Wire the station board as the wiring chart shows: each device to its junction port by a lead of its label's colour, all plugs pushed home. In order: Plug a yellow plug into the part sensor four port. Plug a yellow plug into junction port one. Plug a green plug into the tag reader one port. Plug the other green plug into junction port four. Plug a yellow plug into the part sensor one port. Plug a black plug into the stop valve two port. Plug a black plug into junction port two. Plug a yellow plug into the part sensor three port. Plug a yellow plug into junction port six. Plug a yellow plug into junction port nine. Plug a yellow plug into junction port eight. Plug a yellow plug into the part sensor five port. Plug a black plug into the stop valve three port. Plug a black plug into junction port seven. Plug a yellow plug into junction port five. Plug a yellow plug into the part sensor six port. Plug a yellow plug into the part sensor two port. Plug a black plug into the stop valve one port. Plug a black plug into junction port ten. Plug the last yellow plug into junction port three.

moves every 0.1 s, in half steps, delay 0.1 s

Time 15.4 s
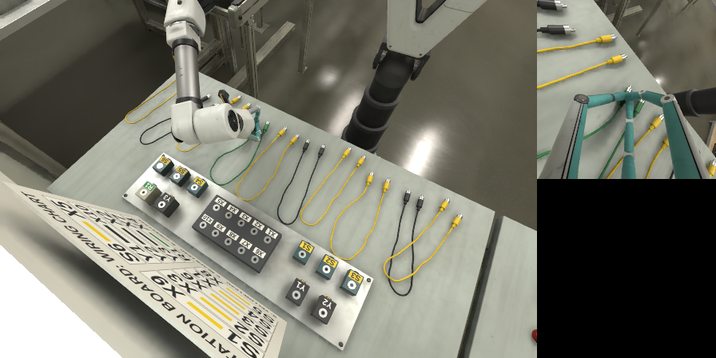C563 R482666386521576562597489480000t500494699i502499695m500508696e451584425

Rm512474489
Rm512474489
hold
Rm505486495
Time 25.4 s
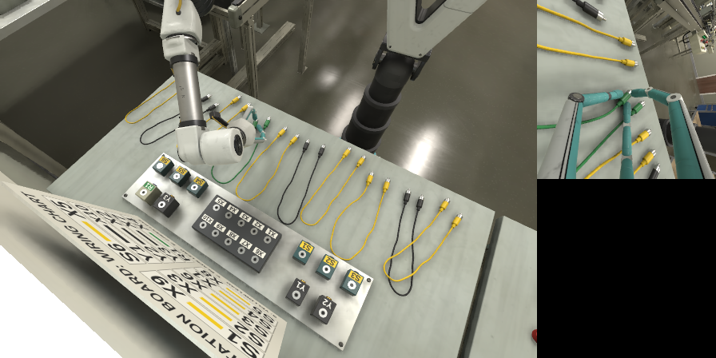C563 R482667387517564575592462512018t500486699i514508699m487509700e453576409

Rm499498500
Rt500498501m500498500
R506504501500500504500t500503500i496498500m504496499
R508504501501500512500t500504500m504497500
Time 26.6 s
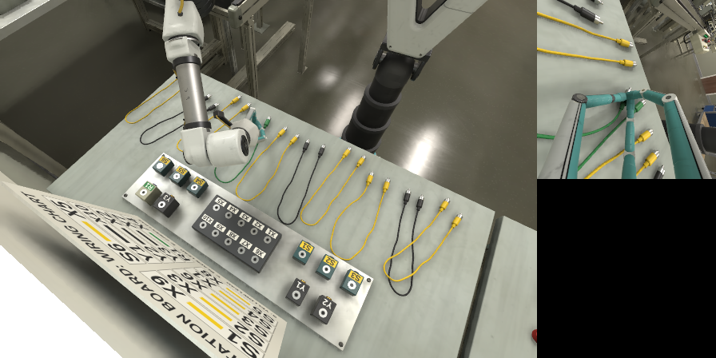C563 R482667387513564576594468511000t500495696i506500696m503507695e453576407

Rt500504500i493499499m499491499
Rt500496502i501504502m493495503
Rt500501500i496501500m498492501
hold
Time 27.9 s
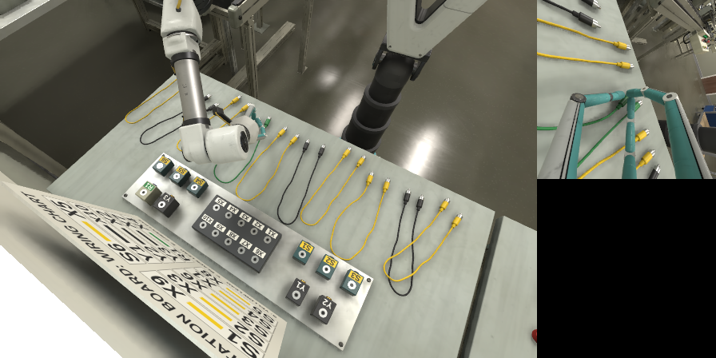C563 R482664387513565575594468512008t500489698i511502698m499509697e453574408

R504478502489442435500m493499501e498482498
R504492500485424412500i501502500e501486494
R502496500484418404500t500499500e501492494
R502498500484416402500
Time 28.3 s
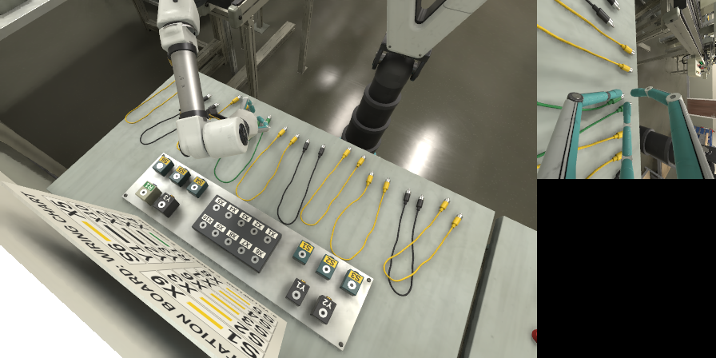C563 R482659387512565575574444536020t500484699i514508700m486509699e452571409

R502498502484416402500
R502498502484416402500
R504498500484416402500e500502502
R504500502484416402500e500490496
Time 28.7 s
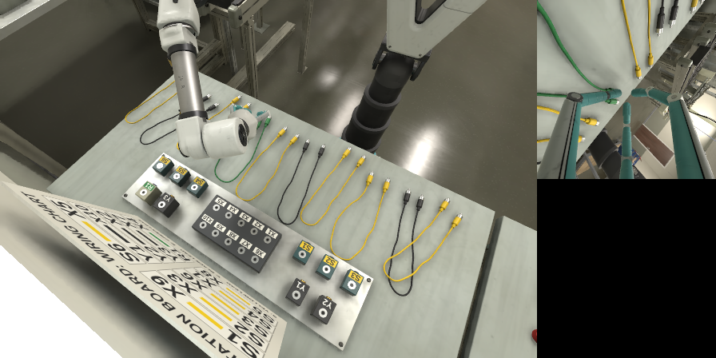C563 R482659387513564575509424564021t500483699i515508699m486509699e452572410

R504498500482416402500e500490496
R504498500482416402500e500498500
R504498500482416402500
R502498502484416404500
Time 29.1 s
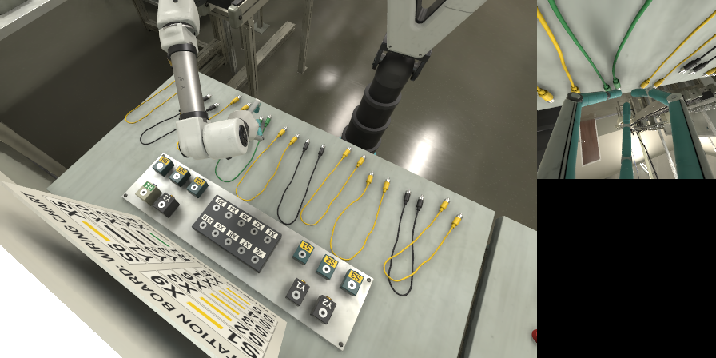C563 R482659387513564575438446557021t500483699i515508699m486509699e452571409

R502498502484416404500
R504498500484416402500e500496500
R504498500484416402500e500490496
R502498500482416402500e500490496
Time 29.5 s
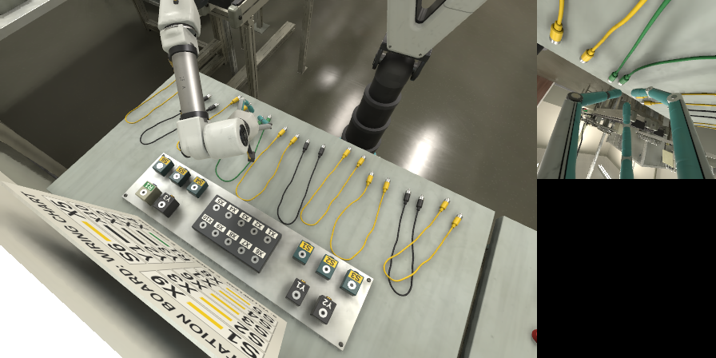C563 R482659387512564576402498518021t500483699i515508699m486509699e452572410

R502498500484416402500
R502498502484416402500
R502496500484416402500
R504496500484416402500
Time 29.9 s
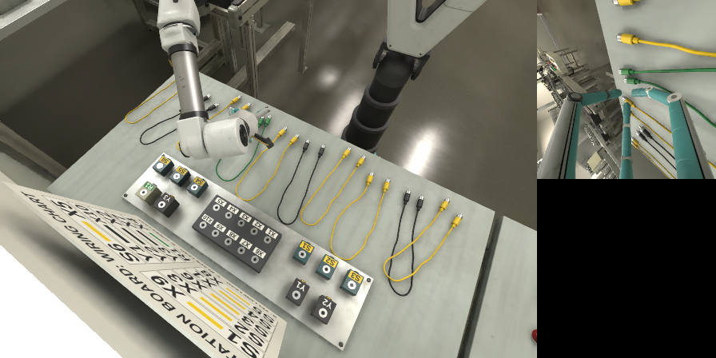C563 R482659387512564576420551469021t500483699i515508699m486509699e452572409

R502496500485422408500
R502498500488446436500
hold
hold
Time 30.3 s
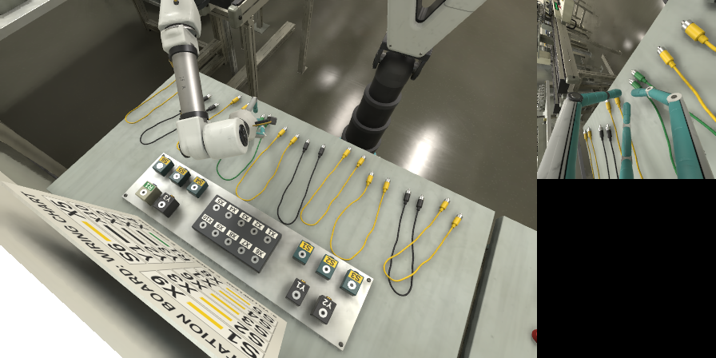C563 R482659387513564575476576439021t500483699i515508699m486509699e452573410

R504498500500498498500
hold
hold
hold
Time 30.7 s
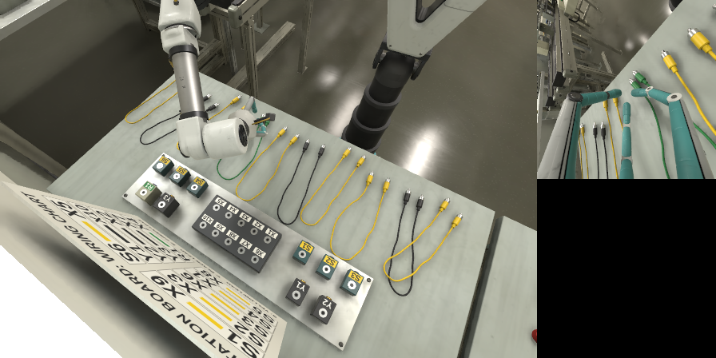C563 R482659387513564575482576438021t500483699i515508699m486509699e452574410

R508496499
R536494480500504500500
R569494459500506500500e513506455
R594492445498508498500
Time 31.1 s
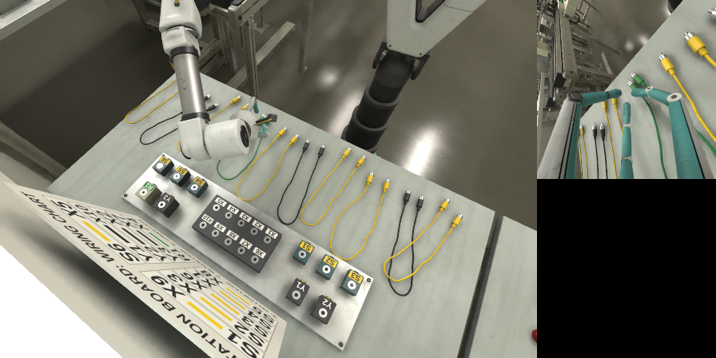C563 R484659385513564575482576438021t500483699i515508699m486509699e452574409

R602492442498508498500
R604490442498510496500
R606492442500510496500
R605496440500510496500
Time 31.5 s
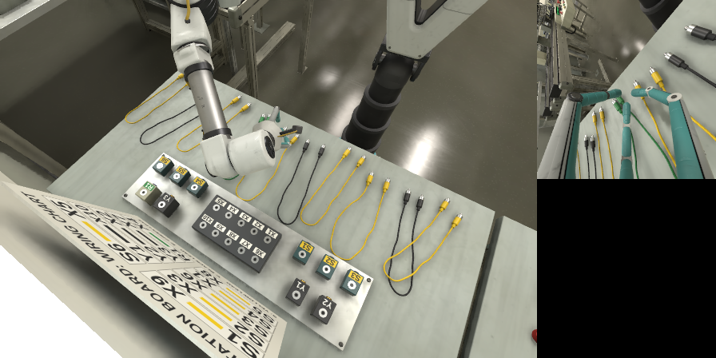C563 R501658375518565574480576438021t500483699i515508699m486509699e456576399

R603500440498510496500e537520435
R602506442498510498500e540520438
R602510442498510498500e544522438
R604514442498510498500e548528439
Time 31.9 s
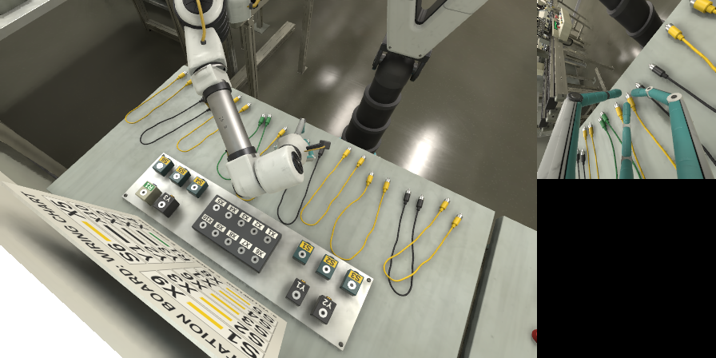C563 R519658365523564573478577440021t500483699i515508699m486509699e463580387

R600516444498510496500e548530443
R572512461
hold
hold
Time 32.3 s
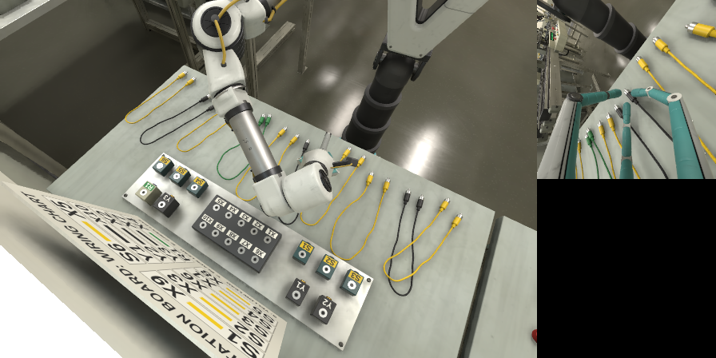C563 R534661356527564572476577441021t500483699i515508699m486509699e471584377

hold
R502498500
hold
R501502508
R496512524
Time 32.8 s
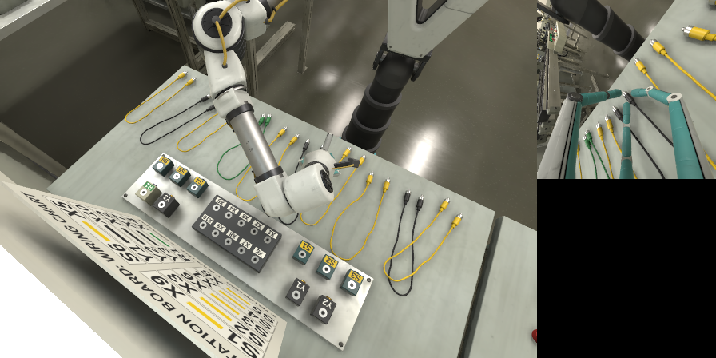C563 R535661356528564571476577440021t500483699i515508699m486509699e471585377

R493520531
R494524523
R497522510
R502518502
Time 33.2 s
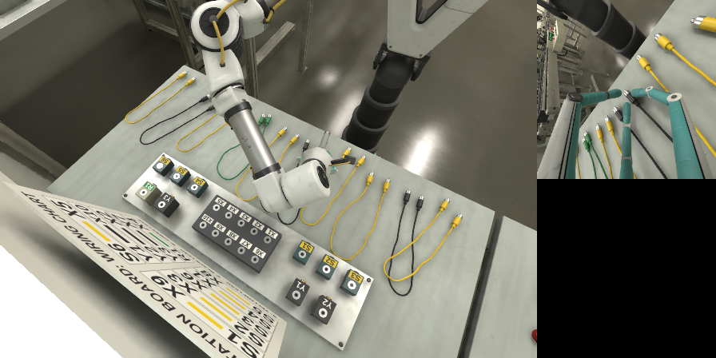C563 R533664360528564571476577440021t500483699i515508699m486509699e470586379

R504514500
R504510500
R502506500
R502504500
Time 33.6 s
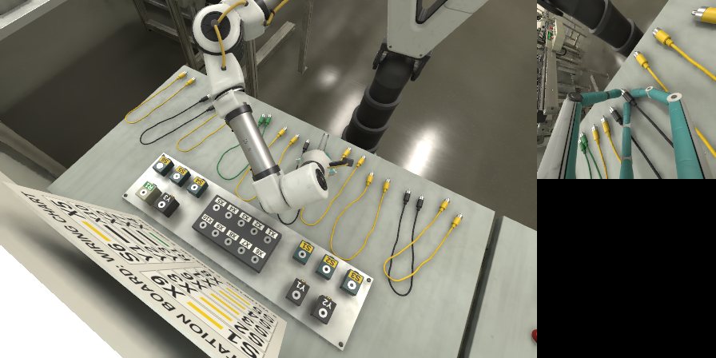C563 R533667360528564571477577440021t500483699i515508699m486509699e470588379

R502504500m499500501
Rm499501501
Ri500502501
Ri500503501m499503501
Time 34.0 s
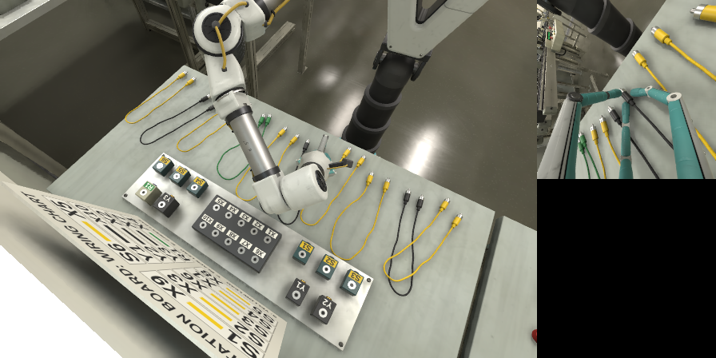C563 R533668360528564571476577440020t500483699i515506699m486506699e471588379

Ri500504501
Rm499504501
Rt500503500i498502501m502502501
R502500502t500505500i496500501m504500501
Rt500505500
Rt500505500i495499500m505499500
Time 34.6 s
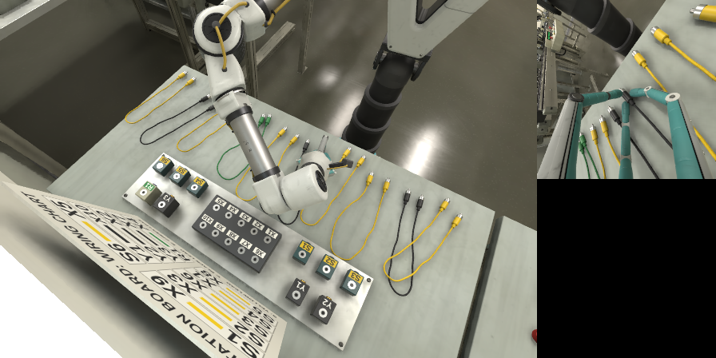C563 R533668360528564571476577440015t500486699i513505699m487506699e471588379

Rt500505500i499502500m501502500
Rt500501500i497501500m502501500
Rt500504498i492497497m508497497
Rt500507497i487494495m513494495
Rt500510496i484492494m516492494
Ri484493494
Rm515494494
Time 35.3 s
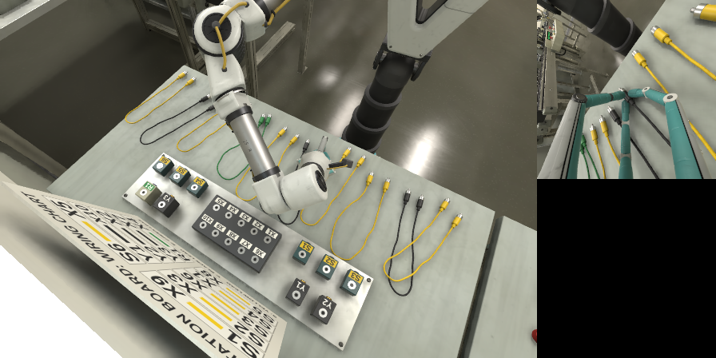C563 R533668360528564571476577440008t500491698i511504699m489504699e471588379

hold
Ri484494494
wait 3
R504494502
R504490502
R504486502
R502484502t500506498i483494494m516495494
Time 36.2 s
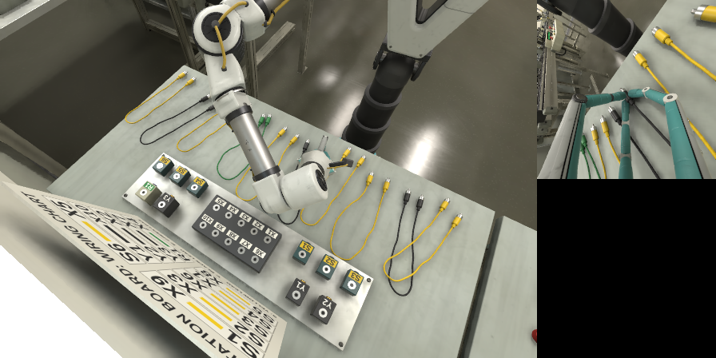C563 R533667360528564571476577440008t500492698i511504699m489504699e470588379

R502480500
R502476500
R504474500
R504472502
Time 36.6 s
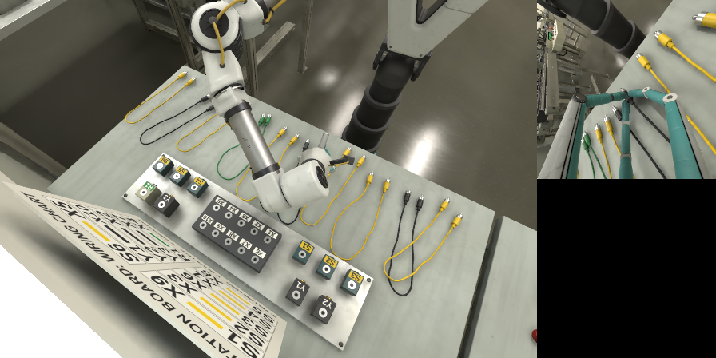C563 R533664360528564571476577440008t500492698i511504699m489504699e470586380

R502468502
R502466500
R502472500
hold
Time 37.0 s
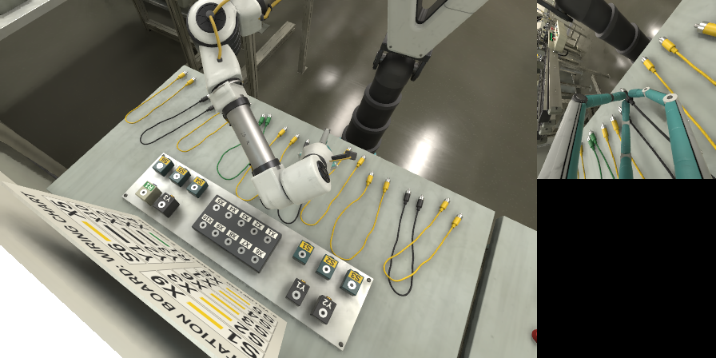C563 R533659360528564571476576440008t500492698i511504699m489504699e469584380

Ri483495493m517496494
hold
hold
hold
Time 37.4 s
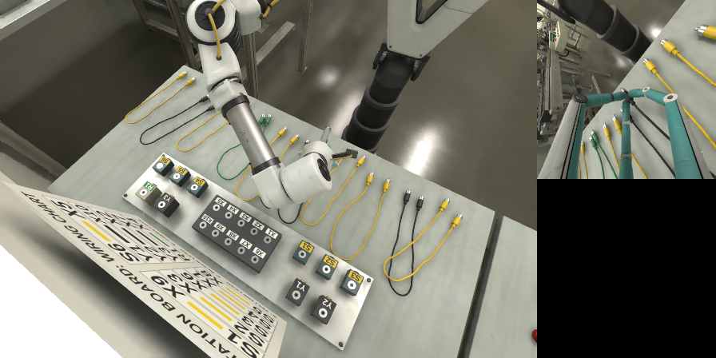C563 R533658360528564571476577440008t500493698i511504699m490505699e468584380

R501486492494500503500
R498470480485500507500t500505499i482496494
R494450461475500510500e488448501
R491440447469500513500e488436499
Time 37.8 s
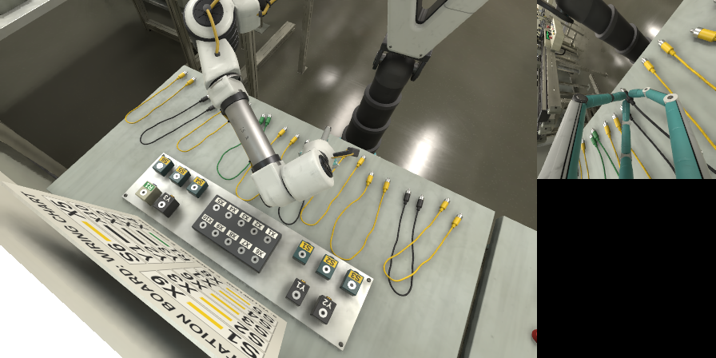C563 R533656358527568568475573437008t500493698i511505699m490505699e468582380

R491436435464502516500
R489440429462502516500
R488446424462502518500
R488452422462502516500i482495493
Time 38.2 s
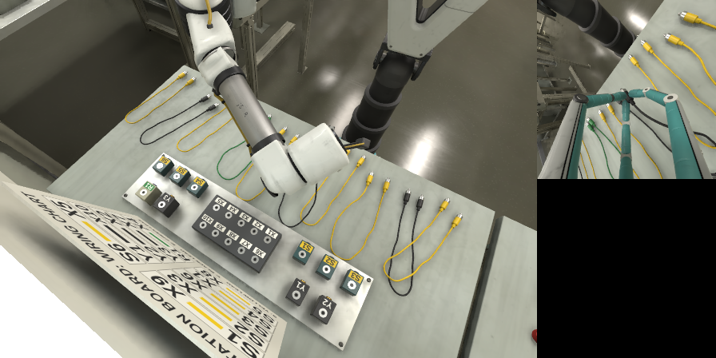C563 R530647346520583552469556423008t500493698i511505700m490505699e466571380

R488456420462502516500
R488462418462502516500t500504499m517496494
R486466418462502518500
R484472418462502518500e505458494
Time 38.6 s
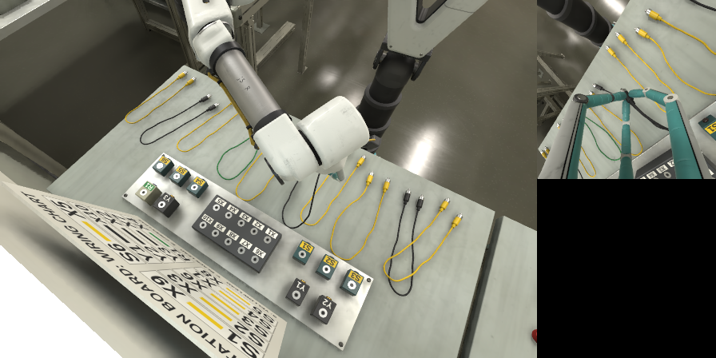C563 R527640331512594533463535414008t500493698i511505699m490505699e466563379

R482476418462502518500
R482480416460500518500
R482486416460502516500
R483490414460502516500
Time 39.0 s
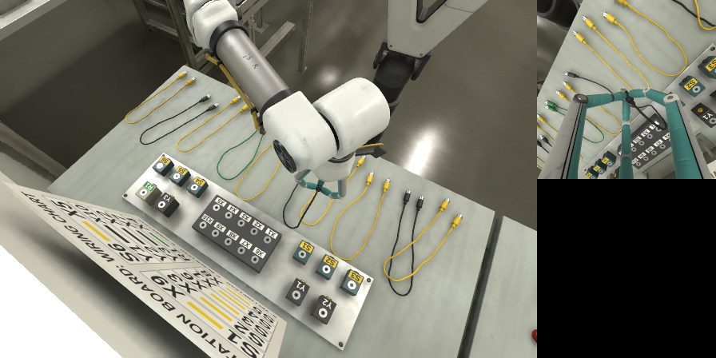C563 R523637315503599511460511409008t500493698i511505699m490505699e468557377

R482492416462502516500t500503499m518496493
R482496416462502518500
R484500416460500518500i481496493
R486504416460502518500
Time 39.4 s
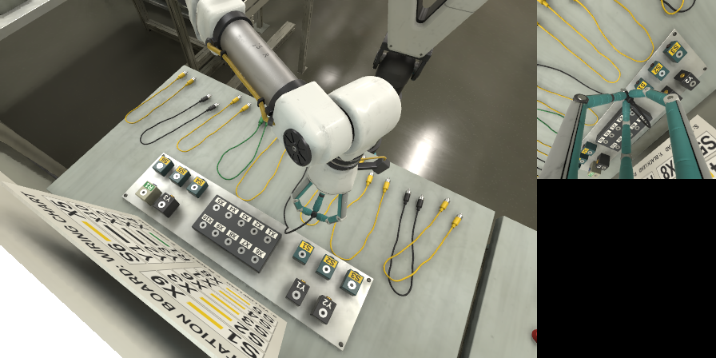C563 R519637299493599489459487410008t500493698i511505699m490505699e469554376

R485506414460502518500
R485510414462502516500
R485518414462500516500e514504483
R484524416462500516500
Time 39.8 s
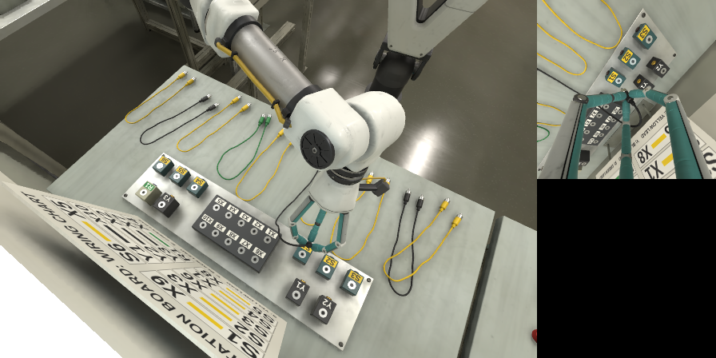C563 R516638282483593468461464416008t500493698i511506700m489505699e471554373

R484530416466500515500t500502499
R486534416471502513500
R487534428
R490530443t500508497i484492494m515492494
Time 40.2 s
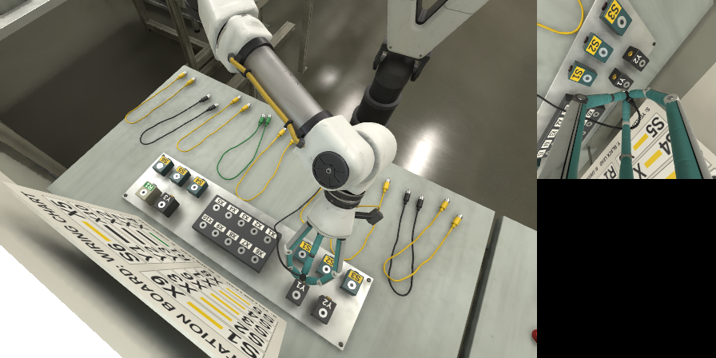C563 R512643267476584451464445424008t500493698i511506699m490505699e475556369

R493518467
hold
hold
hold
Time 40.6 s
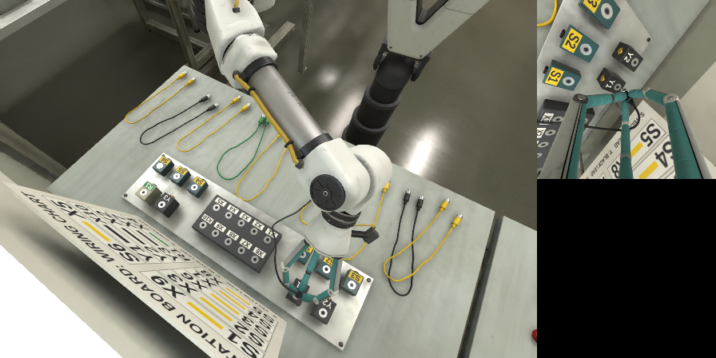C563 R511646261475583449464444426007t500494698i510505699m489504699e478559365

hold
hold
Ri489494496m512495496
hold
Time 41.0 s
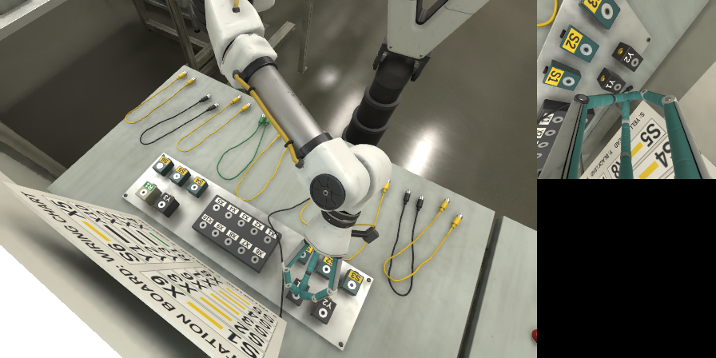C563 R511646261475582449464443426000t500497697i505503698m494502698e478559366

Rt500498503i499499502m501501502
Ri498499501m503500501
Rt500501502i496498501m504499501
Rt500501499i495498498m505499498
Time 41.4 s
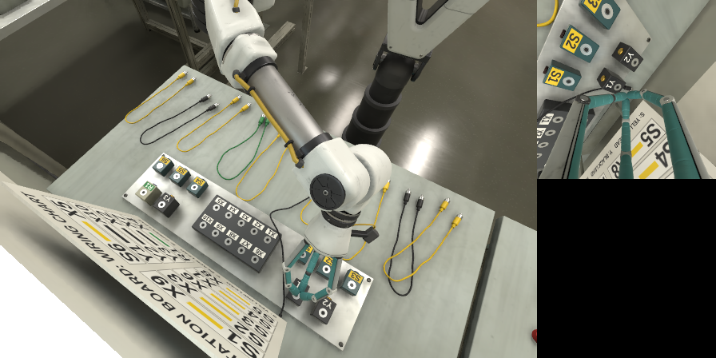C563 R511646261475582449464443426000t500495700i506503700m493503700e478559366

Rt500507497i489494495m511495495
Rt500511496i484491493m516492493
Rt500512496i483490493m517491493
hold
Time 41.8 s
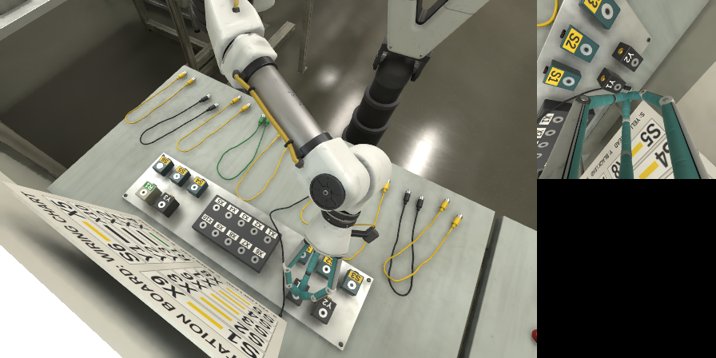C563 R511646261475582449464443426000t500496699i504503700m495503700e478559366

Ri484490492
hold
hold
hold
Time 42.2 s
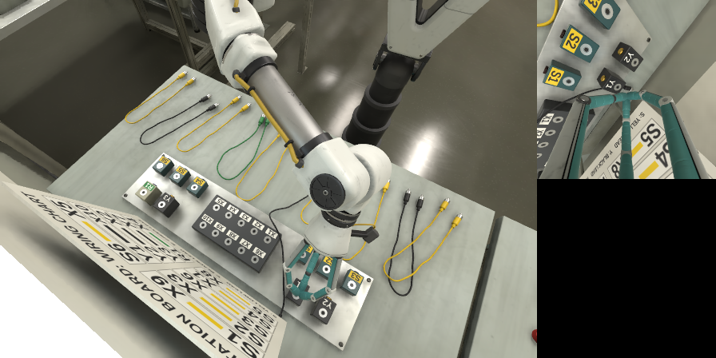C563 R511646261475582449464443426000t500496699i504503700m495502700e478559366

hold
hold
hold
hold
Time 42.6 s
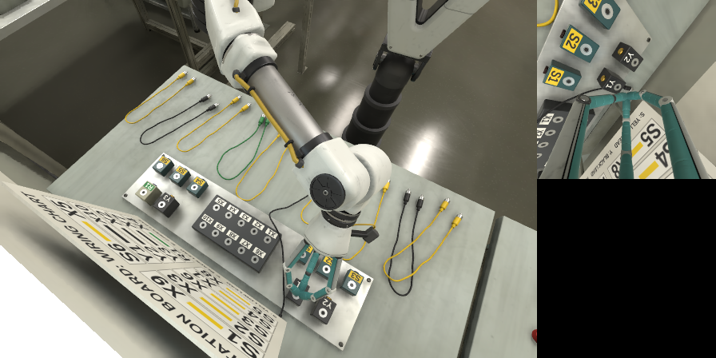C563 R511646261475582449464443426000t500496699i504503700m495502700e478559366

hold
hold
hold
hold
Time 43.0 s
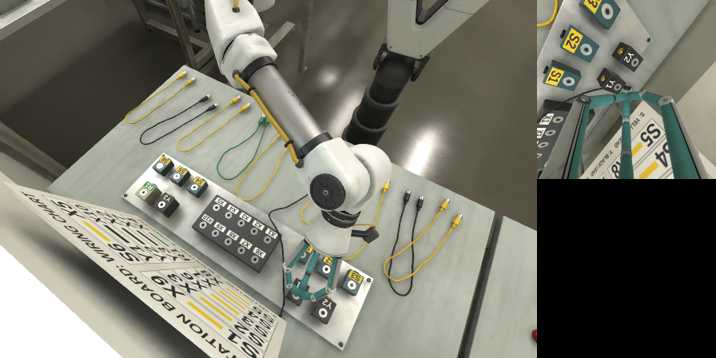C563 R511646261475582449464443426000t500496699i504503700m495502700e478559366

hold
hold
hold
hold
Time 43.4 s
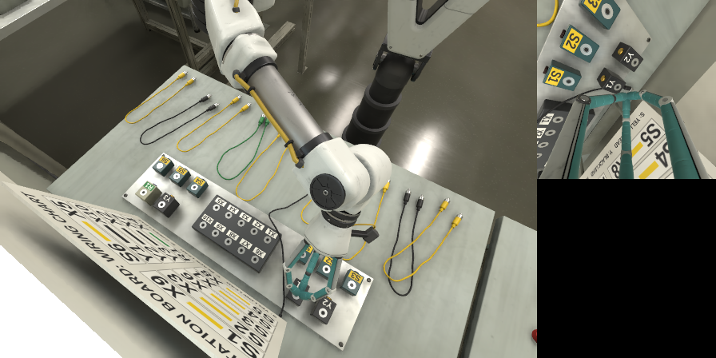C563 R511646261475582449464443426000t500496699i504503700m495502700e478559366

hold
hold
hold
hold
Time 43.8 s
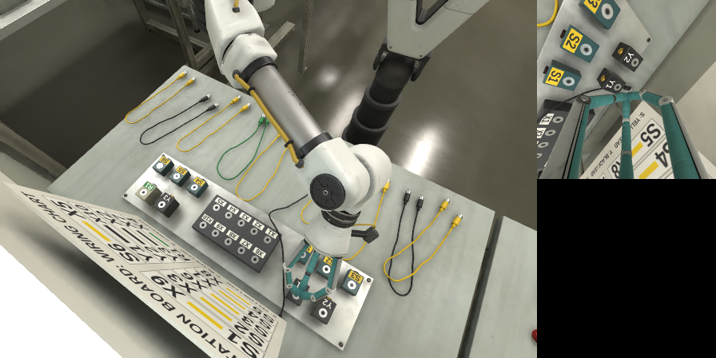C563 R511646261475582449464443426000t500496699i504503700m495502700e478559366

hold
hold
hold
hold
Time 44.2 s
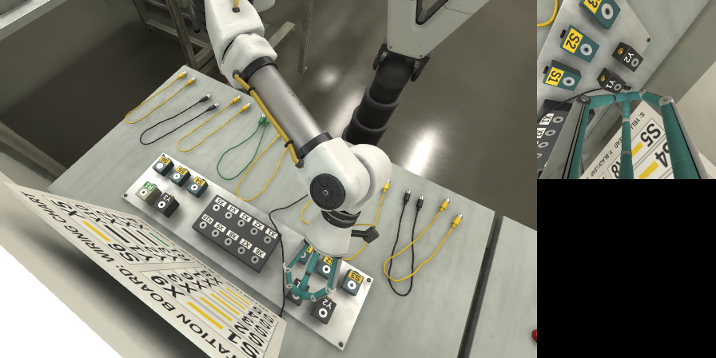C563 R511646261475582449464443426000t500496699i504503700m495502700e478559366

hold
hold
hold
hold
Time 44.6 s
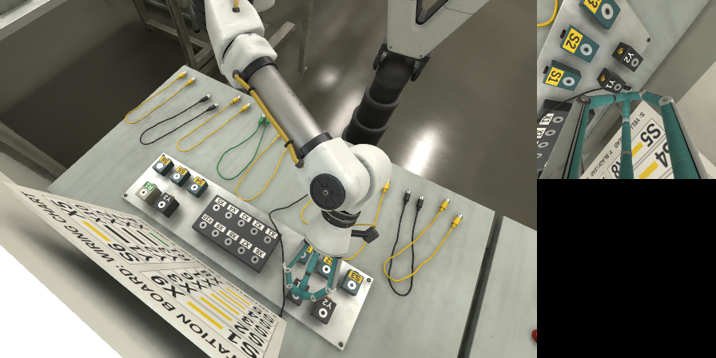C563 R511646261475582449464443426000t500496699i504503700m495502700e478559366

hold
hold
R505486515506500497500t500510496i485491493m515492493
R505474533513500493500t500503498i493495495m508496496
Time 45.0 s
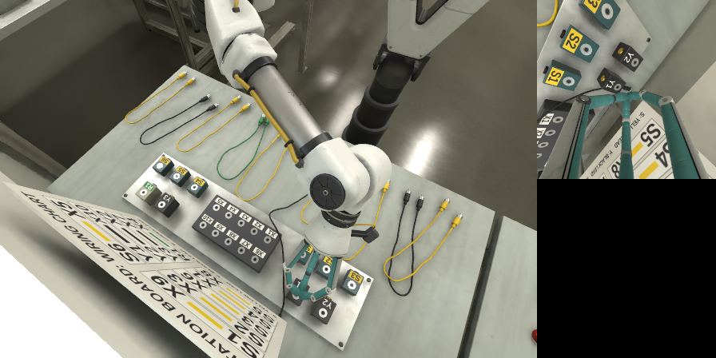C563 R511646261475583449464444426000t500496699i504503700m495502700e478559366

R504462561522502486500t500493500i504502498m497502499
R499460584530504481500t500487501i510505500m491506500
R494462598534504477500m491506500
R489470603536504478500i507504501
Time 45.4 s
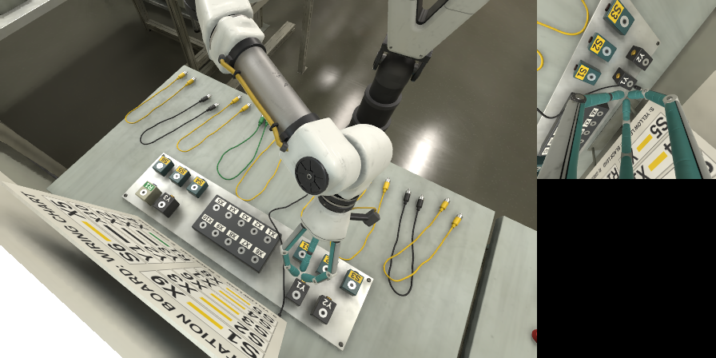C563 R511641272481590461459456420013t500486699i511506699m489506699e474556370

R485480605538504478500
R483486607538504478500
R483492609538506478500
R483498611539506476500
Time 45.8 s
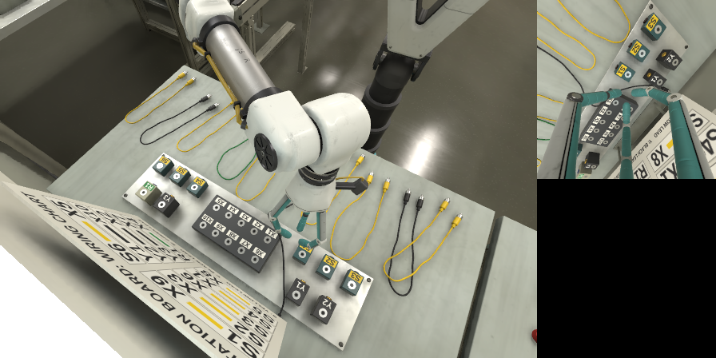C563 R509638291493598481453480414022t500483700i515509700m485509699e467555378

R485502609539504476500
R485506605539504476500
R483512605538504478500
R481516605538504478500
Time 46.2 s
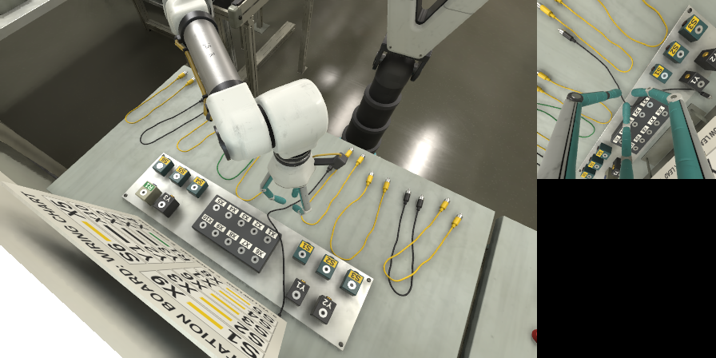C563 R506639311507600503450506414022t500483700i515509700m485509699e461558386

R481522609538504478500
R481524607538504478500e480526542
R483528605538504478500
R484530603538504478500
